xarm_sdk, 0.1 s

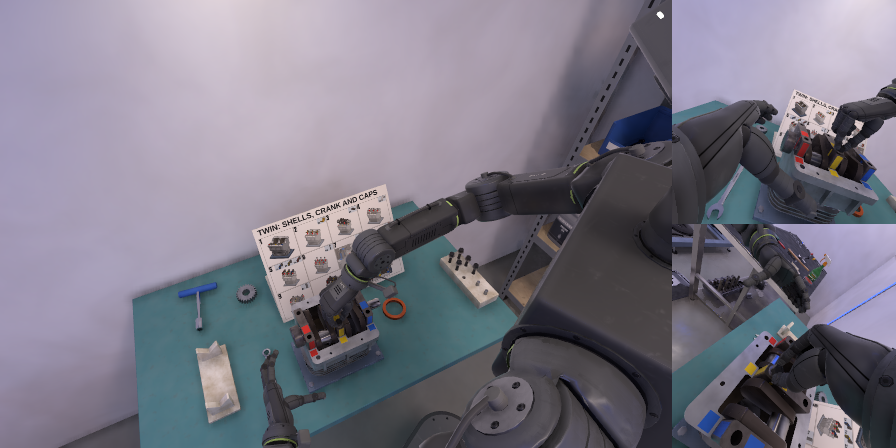R 433 64 226, 0 0 -100, 34 94 0, 3, tips 10 29 105, 15 50 106, 5 38 58, -8 34 52, -18 34 47. L 416 206 226, 13 -92 -36, -98 -7 -20, 81, tips 12 25 95, 18 -104 95, 3 -104 96, -10 -104 93, -24 -101 75. Base. Camera 138 363 976, 48 -50 -72, -75 -66 -4
right.set_servo_cartesian([433.1, 64.5, 226.5, 179.9, -0.1, 160.2])
right.set_gripper_position(28)
right.move_thumb(10.3, 28.5, 104.8)
right.move_index(15.1, 49.5, 106.2)
right.move_middle(5.3, 37.9, 58.3)
right.move_ring(-8.4, 34.5, 52.4)
right.move_little(-18.2, 33.7, 47.2)
left.set_servo_cartesian([416.5, 205.9, 226.4, -151.3, -66.1, -112.7])
left.set_gripper_position(850)
left.move_thumb(12.4, 25.1, 95.0)
left.move_index(17.6, -103.5, 95.3)
left.move_middle(3.4, -103.9, 96.2)
left.move_ring(-10.4, -104.5, 92.8)
left.move_little(-24.4, -100.7, 75.2)
base.move(0.0, 0.0, 0.0)

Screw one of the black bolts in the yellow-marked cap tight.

right.set_servo_cartesian([433.1, 64.0, 226.6, 179.9, -0.1, 160.2])
right.set_gripper_position(0)
right.move_thumb(15.9, 38.7, 101.3)
right.move_index(15.7, 38.5, 102.2)
right.move_middle(5.3, 37.9, 57.4)
right.move_ring(-8.4, 34.5, 52.5)
right.move_little(-18.1, 33.7, 47.3)
left.set_servo_cartesian([416.4, 205.6, 226.5, -151.3, -66.0, -112.7])
left.move_thumb(12.9, 25.8, 94.0)
left.move_index(17.5, -103.8, 94.8)
left.move_middle(3.5, -104.7, 96.4)
left.move_little(-24.3, -100.3, 75.8)
